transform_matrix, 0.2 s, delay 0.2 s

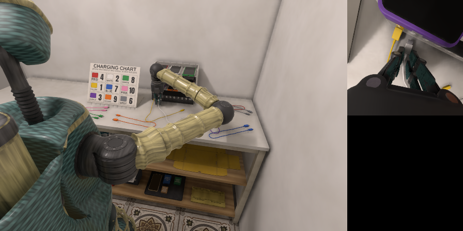R 771 -197 794, 17 2 -99, 10 -99 0, 15. Base. Camera -329 -453 1392, 84 11 -54, 15 -99 3
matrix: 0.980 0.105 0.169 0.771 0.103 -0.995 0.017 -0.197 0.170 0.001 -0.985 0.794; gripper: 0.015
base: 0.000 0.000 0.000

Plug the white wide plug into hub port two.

matrix: 0.981 0.096 0.169 0.775 0.095 -0.995 0.016 -0.194 0.169 0.001 -0.986 0.793; gripper: 0.005
